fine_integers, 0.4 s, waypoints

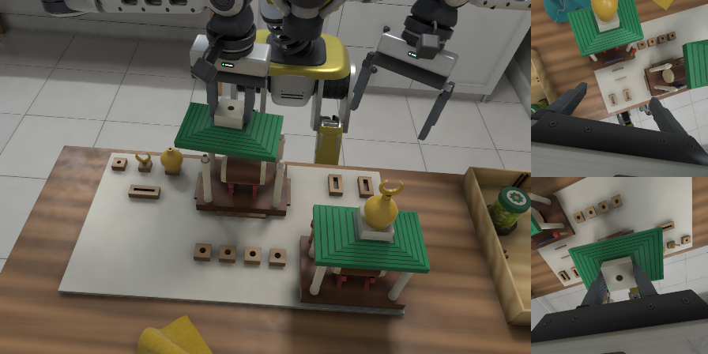R 393 -130 242, 0 0 -100, -11 -99 0, 45. L 395 129 258, 30 -17 -94, -50 -87 0, 110. Base. Camera 925 -79 701, -65 2 -76, -4 100 6
39273,-12965,24199,31336,-1723,24,4549,39516,12892,25764,29026,-7766,5138,10951,0,0,0

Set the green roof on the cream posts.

37976,-10616,22799,31376,-63,18,1956,39409,12926,25723,29023,-7766,5137,10951,-67,1,0
